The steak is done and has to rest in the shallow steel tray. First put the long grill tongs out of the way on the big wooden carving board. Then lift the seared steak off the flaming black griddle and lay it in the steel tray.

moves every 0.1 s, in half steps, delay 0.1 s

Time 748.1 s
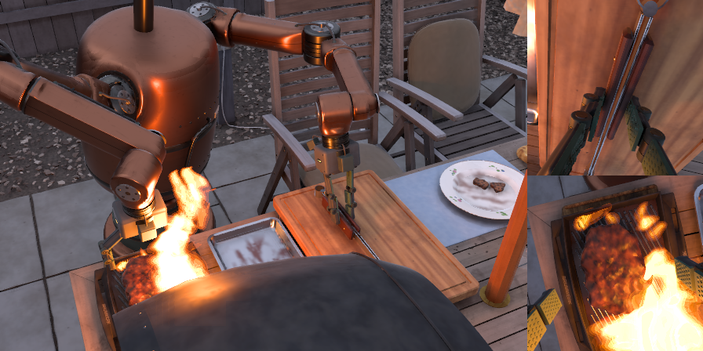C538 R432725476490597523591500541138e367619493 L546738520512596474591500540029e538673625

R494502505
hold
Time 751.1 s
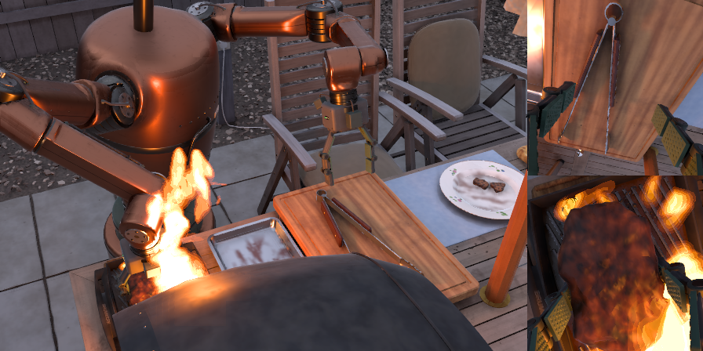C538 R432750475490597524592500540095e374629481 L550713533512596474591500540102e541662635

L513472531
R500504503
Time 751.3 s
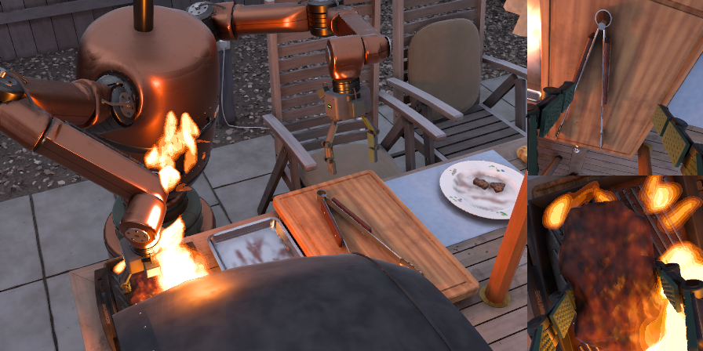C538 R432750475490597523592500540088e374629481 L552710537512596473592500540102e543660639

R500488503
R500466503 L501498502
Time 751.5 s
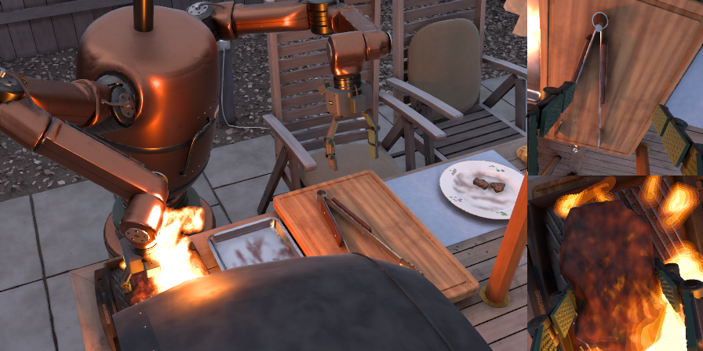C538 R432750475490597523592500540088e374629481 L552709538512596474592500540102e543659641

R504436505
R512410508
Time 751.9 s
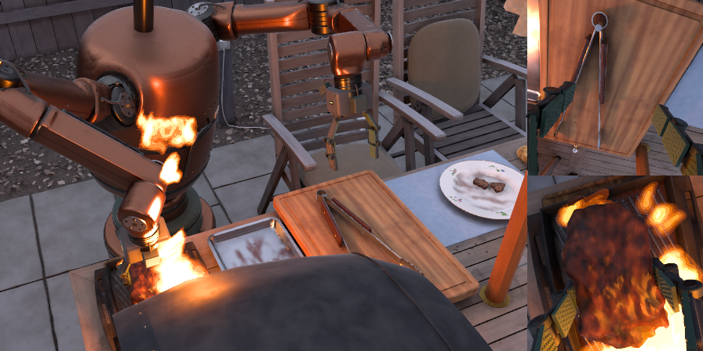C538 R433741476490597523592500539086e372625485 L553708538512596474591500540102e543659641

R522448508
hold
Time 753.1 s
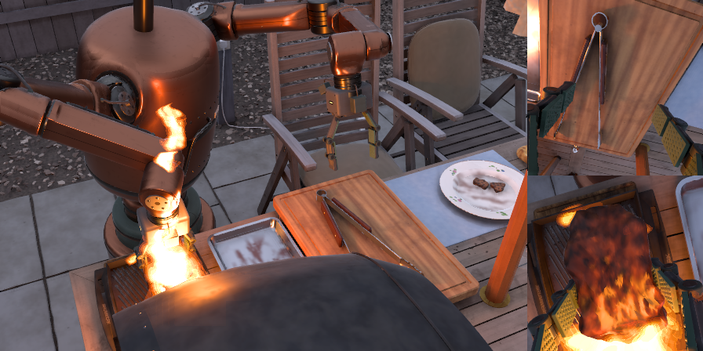C538 R445733479489597524592501540086e373628483 L553709538512596474591500540102e543659641

R631494542
R631494542
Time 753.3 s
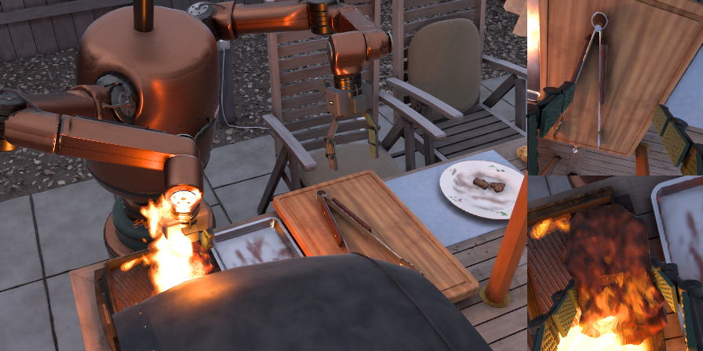C538 R455732483489597523592501540086e376637475 L553709538512596474591500540102e543659641

R631494539e602686423
R633492540
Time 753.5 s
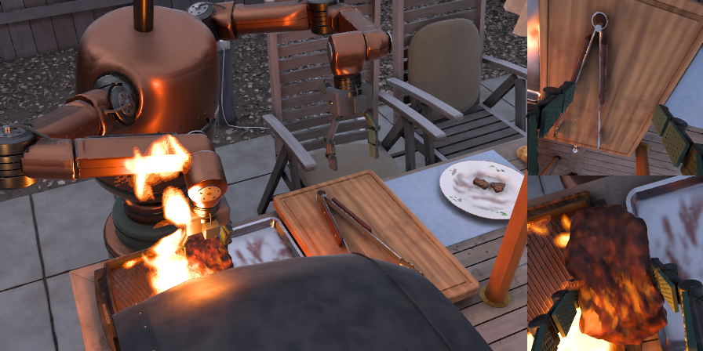C538 R465732486489596524592501540086e382652467 L553709538512596474591500540102e543659641

R632496543
R628514547
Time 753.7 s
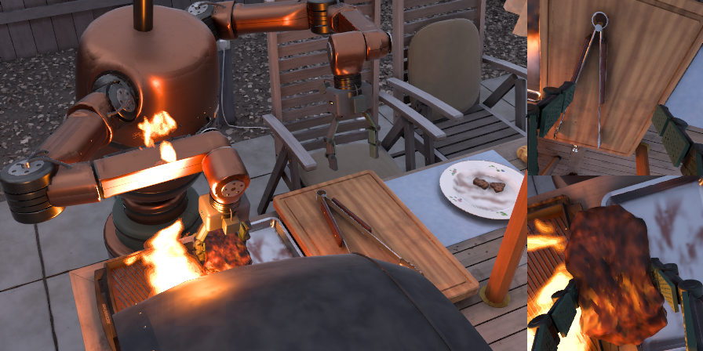C538 R476732489489596524592500539086e391667461 L553708538512596474592500540102e543659641

R618538548
R590568537
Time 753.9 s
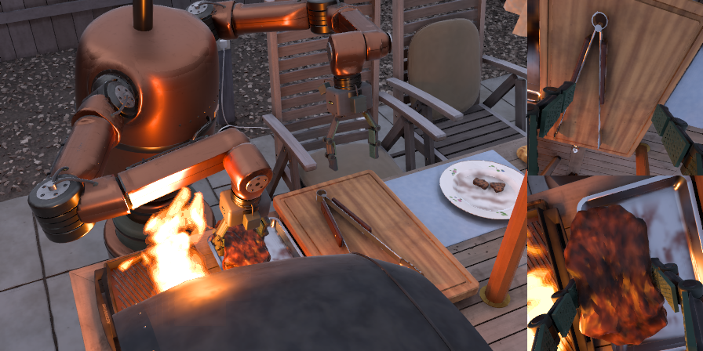C538 R486733492489596524592501539086e403677459 L553709538512596474591500540102e543659641

R561586527
R531586513
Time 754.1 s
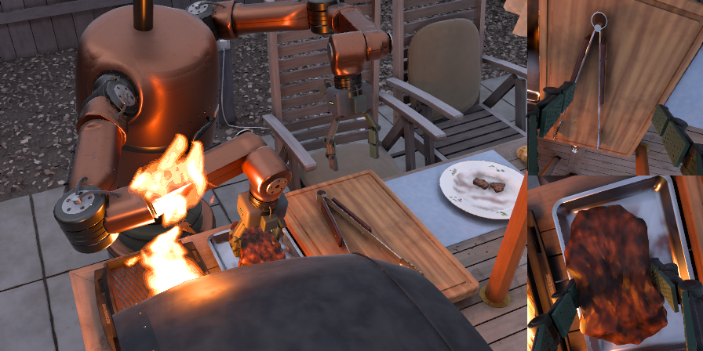C538 R494739495489596524592501540086e413685460 L553709538512596474591500540102e543659641

R515574506
R504558502
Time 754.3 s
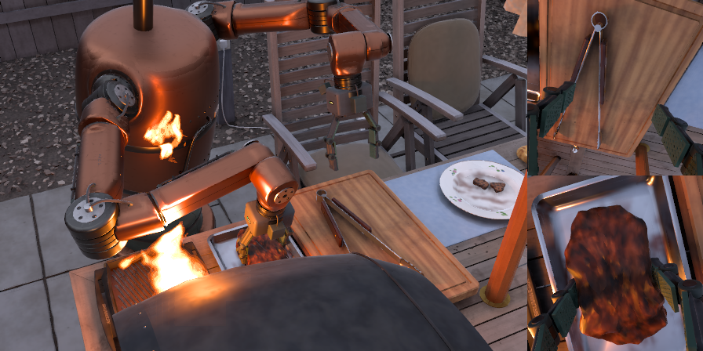C538 R496746497489596524592501540086e416690461 L553709538512596474591500540102e543659641

R501546502
R500528500
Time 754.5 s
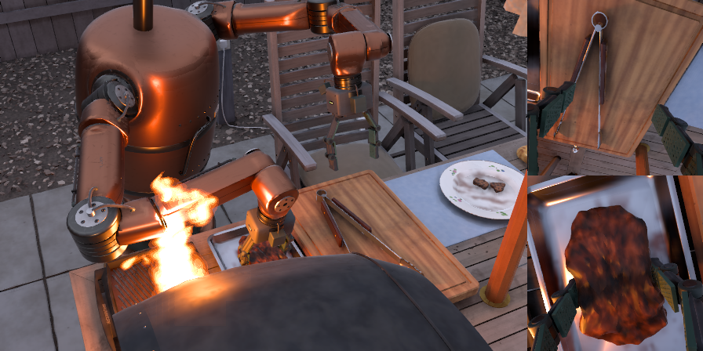C538 R497751497489597524592500540086e416693461 L553709538512596474591500540102e543659641

R498516501
hold
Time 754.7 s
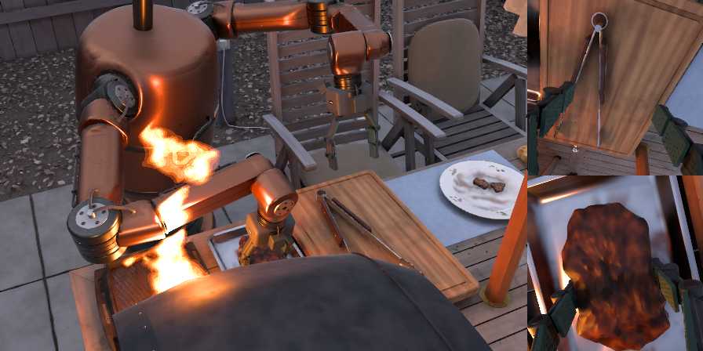C538 R497753497490597524592500539086e416694461 L553708538512596474591500540102e543659641

hold
hold
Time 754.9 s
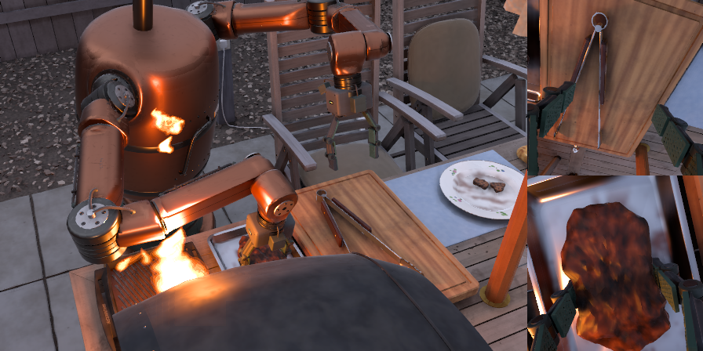C538 R497753497490597524592500539087e416694461 L553709538512596474591500540102e543659641

hold
R498508501500500500540
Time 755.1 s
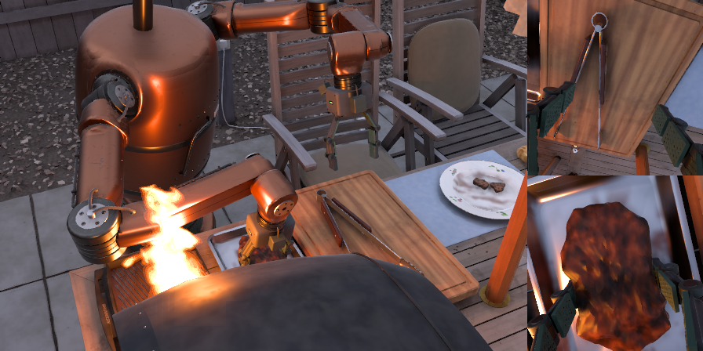C538 R497754497490597524592500539087e416694461 L553709538512596474591500540102e543659641

R498506501500500500540
R498506501500500500536
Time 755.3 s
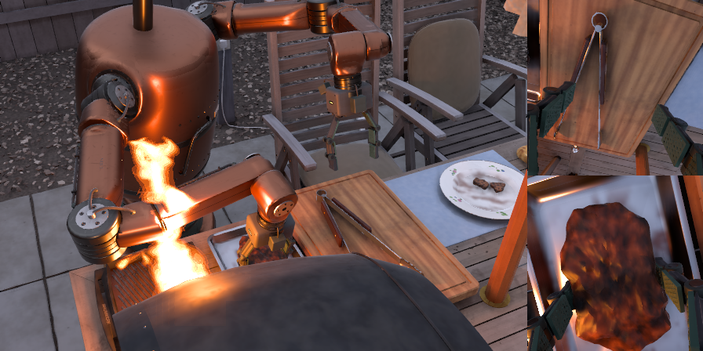C538 R497754497490597524592500539098e416694461 L553709538512596474591500540102e543659641

hold
hold
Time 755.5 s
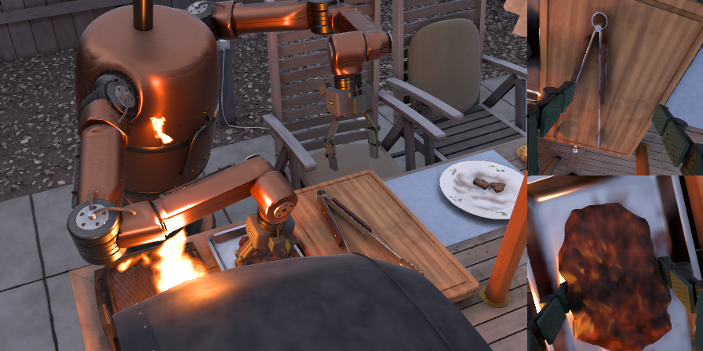C538 R497755497490597524592500539110e416695461 L553709538512596474591500540102e543659641

hold
hold
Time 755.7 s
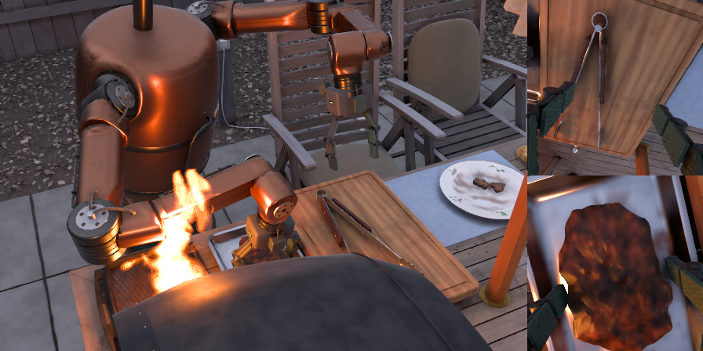C538 R497755497490597524592500539126e416695461 L553709538512596474591500540102e543659641

R498498501
R498486501
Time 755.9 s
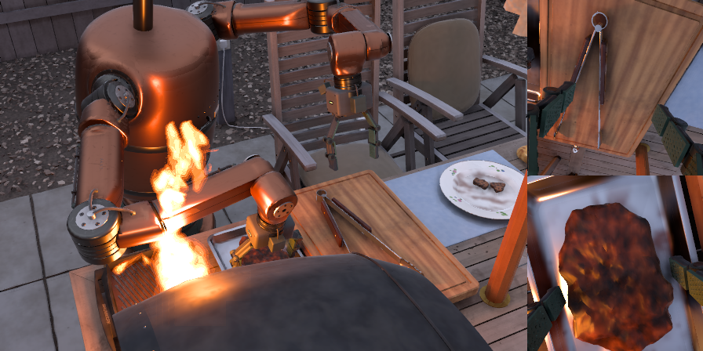C538 R497755497490597524592500539130e416695461 L553709538512596474591500540102e543659641

R498462504
R499434506
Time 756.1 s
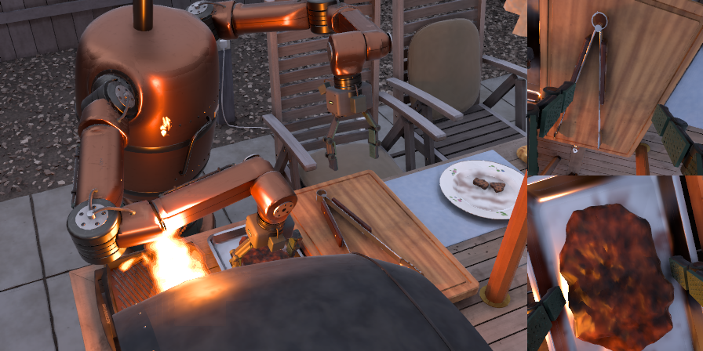C538 R497754497490597524592500539130e416694461 L553709538512596474591500540102e543659641

R498408510
R491392518
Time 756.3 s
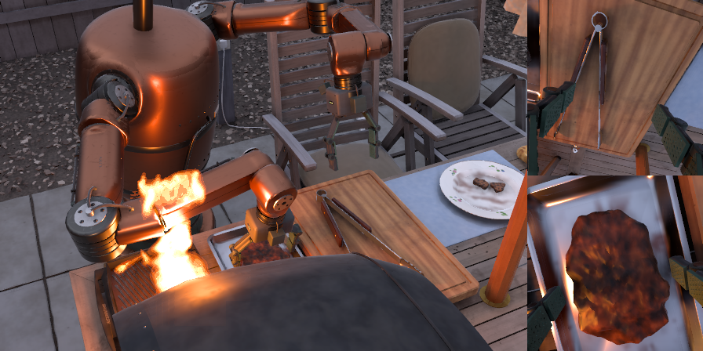C538 R497749497490597524592500539130e416693461 L553709538512596474591500540102e543659641

R483386530
R477388545
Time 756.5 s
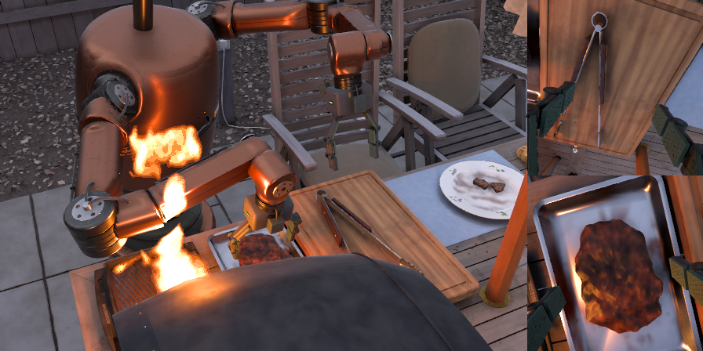C538 R496740498491597523592499539130e416689460 L553709538512596474591500540102e543659641

R474396556
R476412556
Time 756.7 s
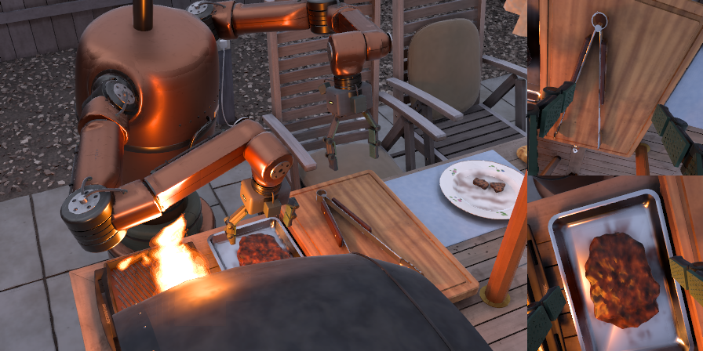C538 R494731502491597523592499539130e416685460 L553709538512596474591500540102e543659641

R480430548
R487452534
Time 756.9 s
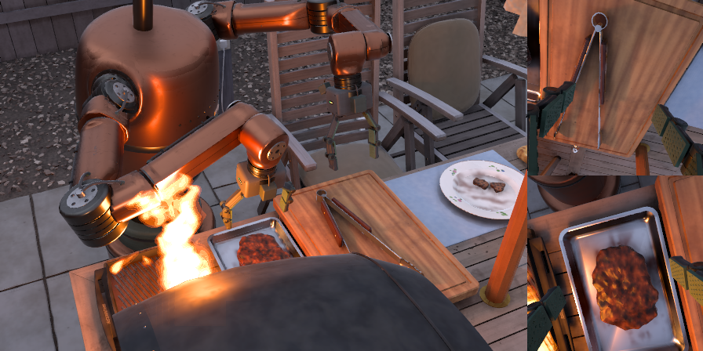C538 R492724506491597523592499539130e417681460 L553709538512596474591500540102e543659641

R491472520
hold
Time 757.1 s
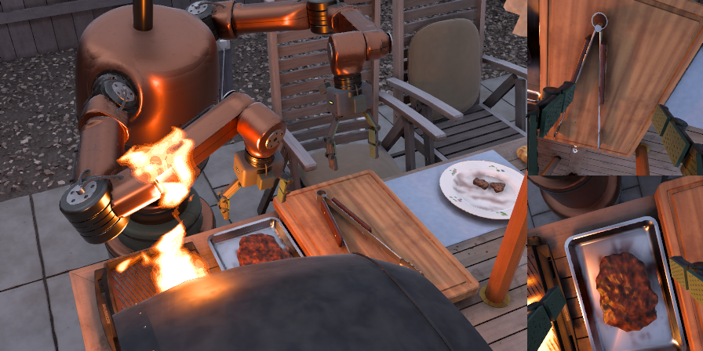C538 R491720509490597523592500539130e418679460 L553709538512596474591500540102e543659641

hold
hold
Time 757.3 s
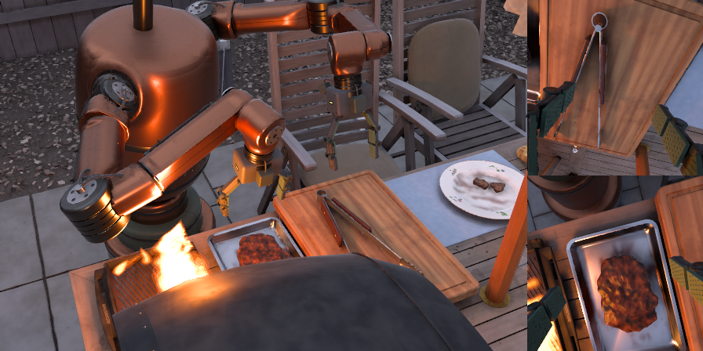C538 R491719510490597523592500539130e418678460 L553709538512596474591500540102e543659641

hold
hold
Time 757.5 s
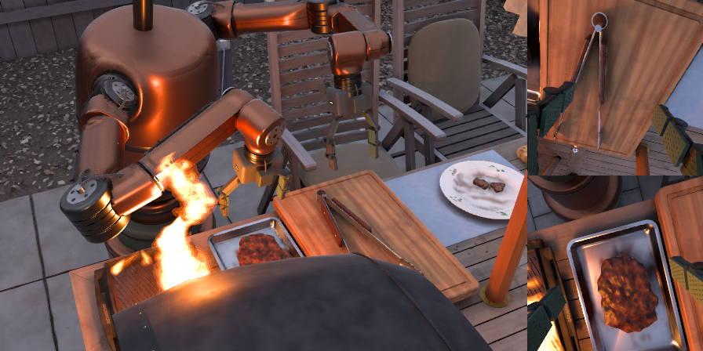C538 R491719510490597524592500539130e418678460 L553709538512596474591500540102e543659641

hold
hold
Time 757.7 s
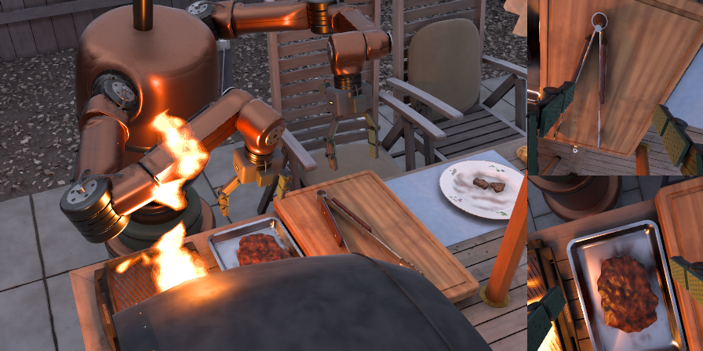C538 R491719510490597524592500539130e418678460 L553709538512596474591500540102e543659641

hold
hold
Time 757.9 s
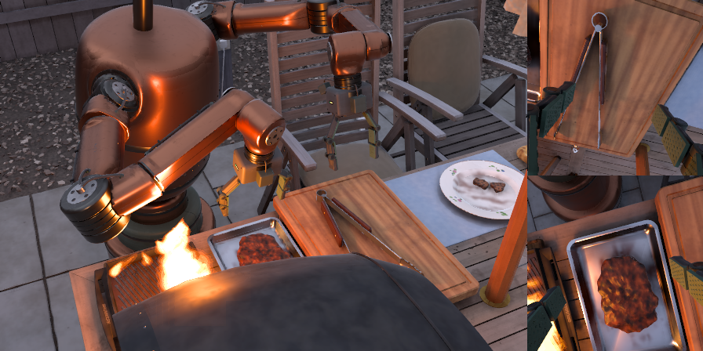C538 R491719510490597524592500539130e418678460 L553709538512596474591500540102e543659641

hold
hold
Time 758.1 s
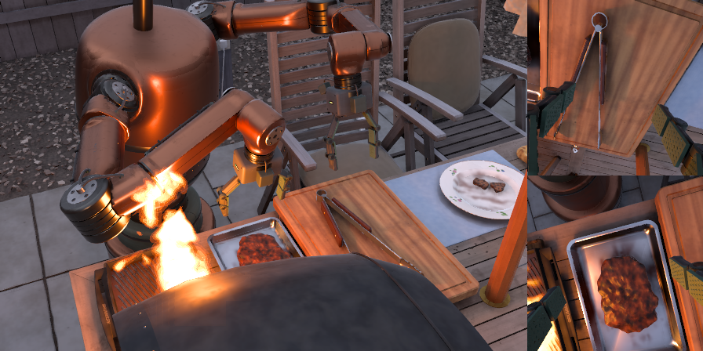C538 R491719510490597524592500539130e418678460 L553709538512596474591500540102e543659641

hold
hold
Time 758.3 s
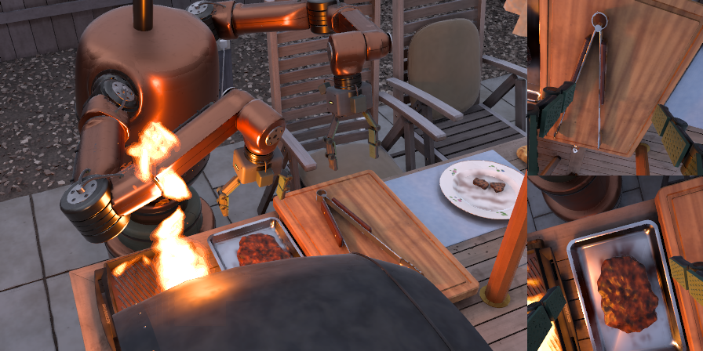C538 R491719510490597524592500539130e418678460 L553709538512596474591500540102e543659641

hold
hold
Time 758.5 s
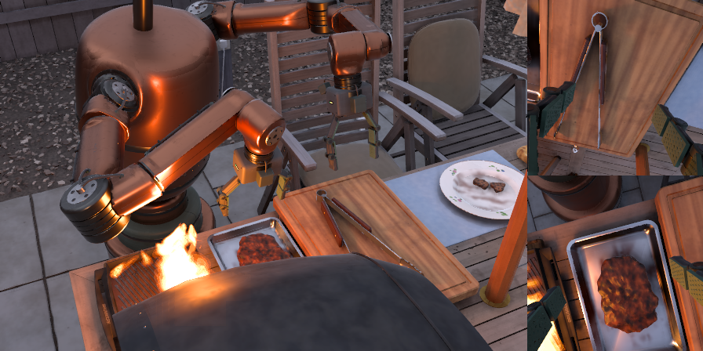C538 R491719510490597524592500539130e418678460 L553709538512596474591500540102e543659641

hold
hold
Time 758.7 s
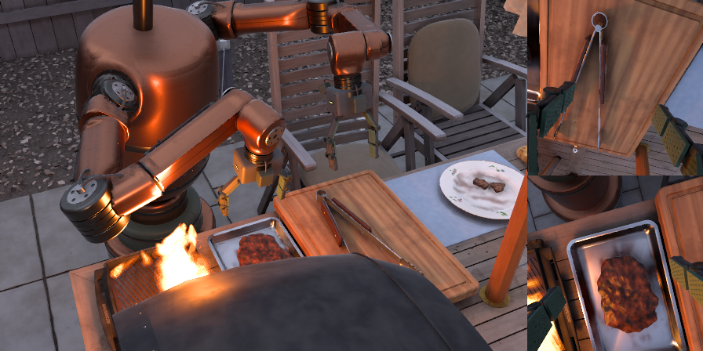C538 R491719510490597524592500539130e418678460 L553709538512596474591500540102e543659641

done
